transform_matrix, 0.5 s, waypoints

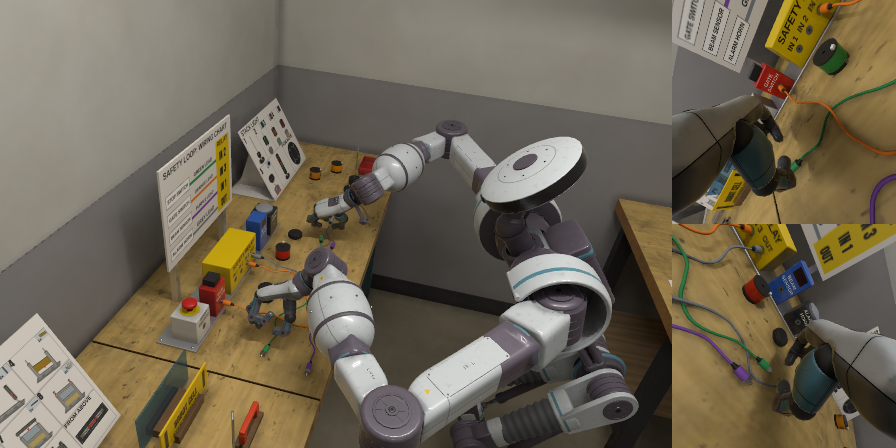R 652 -417 847, 3 -44 -90, 100 1 3, 16, tips 24 33 133, 26 83 136, 8 54 93. L 769 130 848, 17 41 -90, -94 33 -4, 16, tips 24 -33 133, 25 -83 135, 9 -54 93. Base. Camera 598 1147 1838, 1 -85 -53, -99 -7 8
right matrix: 0.008 0.999 0.033 0.652 0.899 0.008 -0.437 -0.417 -0.437 0.033 -0.899 0.847; gripper: 0.016; thumb: 0.024 0.033 0.133; index: 0.026 0.083 0.136; middle: 0.008 0.054 0.093
left matrix: -0.278 -0.945 0.174 0.769 -0.853 0.327 0.407 0.130 -0.441 -0.035 -0.897 0.848; gripper: 0.016; thumb: 0.024 -0.033 0.133; index: 0.025 -0.083 0.135; middle: 0.009 -0.054 0.093
base: 0.000 0.000 0.000

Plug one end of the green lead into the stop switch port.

right matrix: 0.006 0.999 0.033 0.652 0.897 0.009 -0.441 -0.416 -0.441 0.032 -0.897 0.848; thumb: 0.024 0.032 0.133; index: 0.026 0.084 0.135
left matrix: -0.280 -0.944 0.174 0.769 -0.854 0.327 0.405 0.130 -0.439 -0.036 -0.898 0.848; thumb: 0.024 -0.032 0.133; middle: 0.009 -0.055 0.093
base: 0.000 0.000 0.035
